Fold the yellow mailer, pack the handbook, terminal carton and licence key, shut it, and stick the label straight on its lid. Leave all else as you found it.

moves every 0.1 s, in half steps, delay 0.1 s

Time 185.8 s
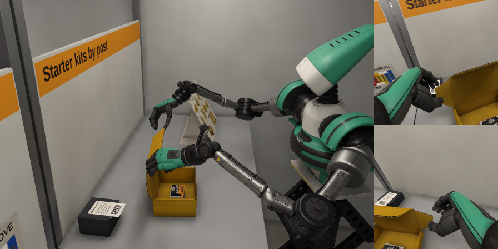C522 R469644585488581443402499519029t515525625i521569626m504570625r487570622l472572609e571643638 L471644496477583551597525503031t515476624i521431625m504431625r488430622l473428609e573638434

L430496492515510461500
L459500498509506477500
L484500502503502490500
L498504502500500498500
hold
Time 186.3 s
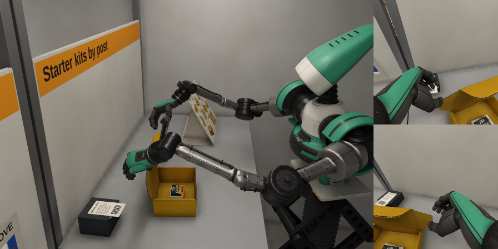C522 R469644585488581443402499519029t515525625i521569626m504570625r487570622l472572609e571643638 L460643495500581559600502497031t515476624i521431625m504431625r488430622l473428609e563630446

hold
hold
hold
hold
hold
R484516486500490500500 L514520510500492500500
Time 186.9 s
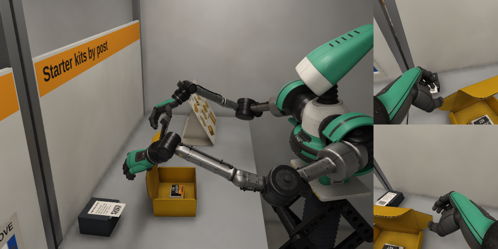C522 R469644585488581442402499519029t515525625i521569626m504570625r487570622l472572609e571643638 L460644495500581559600502497031t515476624i521431625m504431625r488430622l473428609e563630446

R468534474500480500500 L524538523500484500500
R470548464500482500500 L525550531500486500500
R483548464500490500500 L514546530500492500500
R495544468 L508542529
R500536474 L504534528
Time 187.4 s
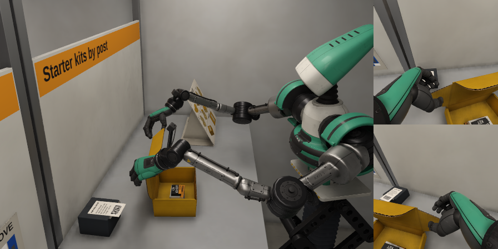C522 R464654577495581441400499507030t515525625i521569626m504570625r487570622l472572609e566646631 L464654502495581558600502506031t515476624i521431625m504431625r488430622l473428609e567638443

R504522483500500502500 L503520518
hold
R500500500
hold
hold
hold
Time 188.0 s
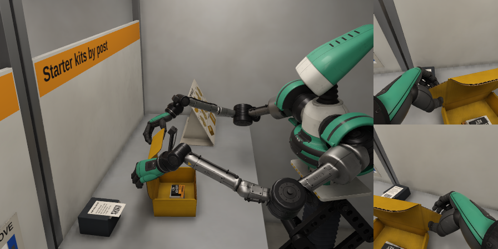C522 R464657575494581442400498507030t515525625i521569626m504570625r487570622l472572609e567648631 L464657504495581558600502506031t515476624i521431625m504431625r488430622l473428609e567639444

hold
hold
L502498500
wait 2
L500498500
hold
Rt500506500i500494500m500495500r500495500l500495500 Lt500495500i500504500m500504500r500505500l500505500
R500498500 L500498500
Rt500506500i500494500m500494500r500495500l500495500 Lt500495500i500504500m500504500r500506500l500505500
Rt500505500i500494500m500494500r500495500l500495500 Lt500495500i500504500m500504500r500506500l500505500
Rt500505500i500494500m500494500r500495500l500495500 L500500500t500496500i500504500m500504500r500506500l500505500
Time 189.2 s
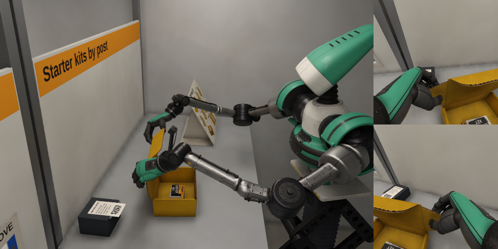C522 R464657575494581442400498507016t515531625i521562626m504563626r487564622l472566609e567648631 L464656504495581558600502506020t515470624i521435625m504435625r488437622l473434609e567639444

Rt500505500i500493500m500494500r500495500l500495500 Lt500496500i500504500m500504500r500506500l500505500
Rt500505500i500493500m500494500r500495500l500495500 Lt500496500i500504500m500504500r500506500l500505500
R502500500t500505500i500493500m500494500r500495500l500495500 L502500500t500496500i500504500m500504500r500506500l500505500
Rt500505500m500494500r500494500l500495500 Lt500495500i500504500m500504500r500506500l500505500
Rt500502499i500497499m500499499r500492500l501493500 Lt500495500i500504500m500504500r500503499l500505500
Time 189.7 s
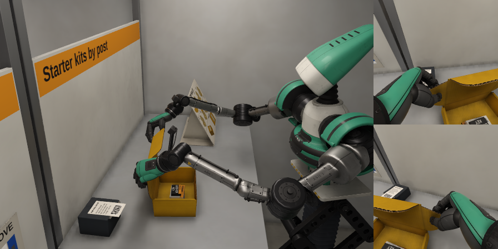C522 R464657575494581441400498507001t515538625i521553626m504554626r487556622l472558609e567648631 L464657504495581558600502506007t515464624i521442625m504442625r487446622l473442609e567639444

Rt501509496i499494497m500499498r501493500l501492500 Lt500495500i500504500m500504500r500500499l500505500
Rt502517493i499491496m500498498r501497499 L500500500t500495500i500505500m500504500
Rt502521491i499490495m500496498r501496498l500497500 Lt500500499i500505500m500504500
R502498500500504498500 L502500500500496498500t500497499i500501500m500499500l500501500e501494494
R512498498501522494500t502519493i499489496r500497499 L512500502499476494500t501489496i499504498m500501499r500501500l500501500
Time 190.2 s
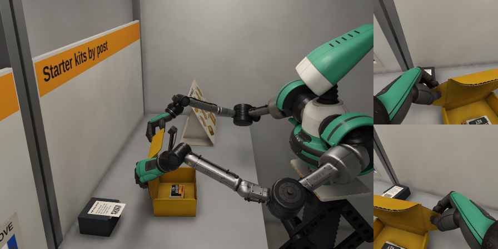C522 R464657575494581442400499508000t515539624i521552625m504553624r487552622l472550609e567648631 L464657504495581558600502507001t515461625i521446626m504446625r487446621l473447609e567639443

R522498497501544490500 L525500504499456490500t502481493i499507496m500502498
R533498493496562488500r501496498 L535498507503438490500t502479491i499510495m500506497r501503499
R539500488492570489500 L540500510506430489500t502480492r501504498
R540502484487574492500 L540502514513426492500t502481492r501506498
R540506480483572496500 L539504519518428497500r501505498
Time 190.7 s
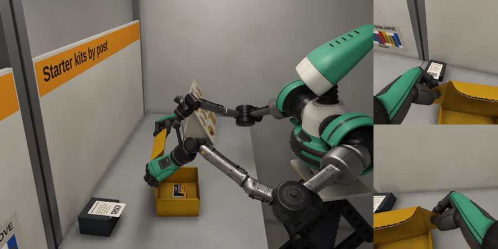C522 R471656574472580446417508555000t515539624i520551626m504553624r487553622l472550609e570651632 L472656505472580553583492555000t515458624i521446625m503445625r488444622l473448609e570641441

R534508481482560501500 L531506520518440501500
R526508482482546503500 L525508519516454502500e497518521
R520510485484538502500 L519508517517462504500e497514521
R518512485484534502500t503520492i500491496r500497499 L518510516517464504500e497518521
R516512484482534505500 L519512517517464506500r500502499e498522525
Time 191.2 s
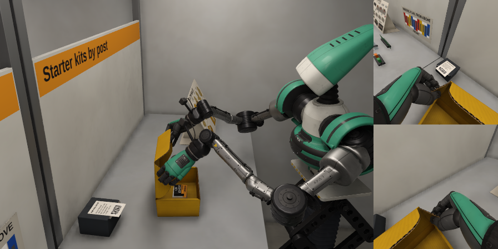C522 R477657571449571452446517582000t515538624i520551625m504552624r487552622l472550609e571657627 L477657508448571548554484583000t515459624i521446625m504445624r488446621l473448609e570646445

R516514484481534507500 L517514518519466507500
R516514484481534509500 L515514518520466509500
R516516482479536511500e504526473 L515516520522464509500
R517520479474540516500 L518520524526460514500
R521526477471544522500 L522524527530460524500i500508497r500501500e516552540
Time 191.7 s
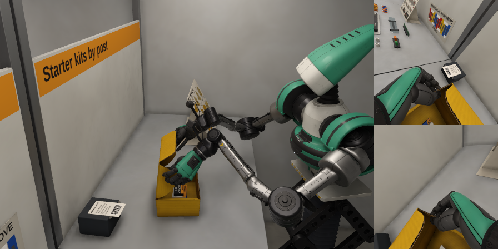C522 R481659568428557460471527592000t515537624i520551625m504553624r487553622l472550609e572664621 L481659511428557539528473592000t515460624i521446624m503444625r488444621l472448609e570652452

R530534482483534533500 L529534520523476535500e543572520
R536538487502522540500e557550486 L534540511512498543500e570580494
R535538491511510537500e563550489 L533540503504516542500t504479492r500505498l500501500e585574473
R527534492513506531500e559542485 L526536500499522536500e585562472
R520528495512504525500e543528492 L518530501498522529500e572548479
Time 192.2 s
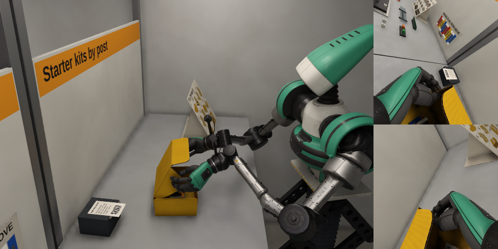C522 R488665567408532476482521596000t515539624i520552626m503554625r487553622l472550609e584675617 L488665512412528539533475591002t514461624i521446625m504442626r488442622l472448609e585669451

R514522496511504519500t503519493m501495498r501495498e533520493 L512524502499518520500e557534488
R508516497 L507516505i499507498m501510496l501500500e535520493
hold
hold
L499506504504506499500
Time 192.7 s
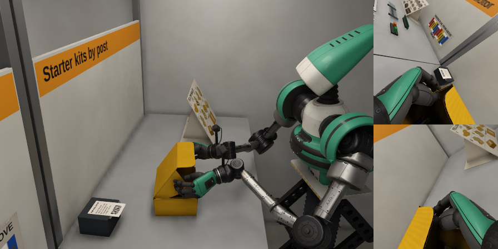C522 R490667567405524480483515597000t515539624i521552626m504553625r487552622l472550609e588677616 L490667512412520544540481589003t515461624i521446625m504442626r487442622l473448609e592673450

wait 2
Lt502489497i499504499m500505498r500503499
Lt499500500i500501500m500501500r500501500
Lt500501500i500499500m500499500r500499500l500499500
Lt500501500i500498500m500498500r500498500l500498500
Lt501500500i500498500m500497500r500497500l500497500
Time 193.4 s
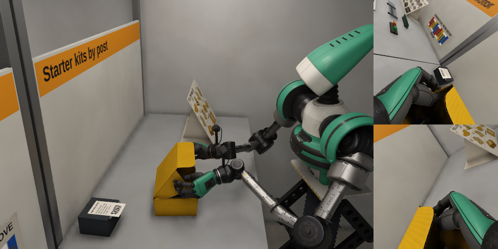C522 R490667567405524480483515597000t515539624i521552626m504553625r487552622l472550609e588677616 L490667512413519545541480589007t514464625i521444626m504441626r487441622l473448609e593673449

Lt500501500i500498500m500497500r500497500l500496500
Lt500509499i500491499m500492499r500492500l500488500
Lt500511499i500487499m500488499r500490499l500484500
Li499487498m500492499r500491499l498487500
Li500495500m500499500r500498500l500493500
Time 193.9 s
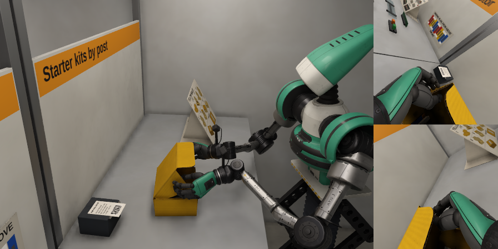C522 R490667567405524479483515597000t515539624i521552626m504553625r487552622l472550609e588677616 L490668513414520546543479588026t515472624i521433625m504430625r487431621l472433610e593673449

R498504498 Li500501500
Li500503501r500503500
Rt501518493i500490496m500495497r501495498 L510498501m500501500
L531494502m500501500e527518506
L549490503e546532513
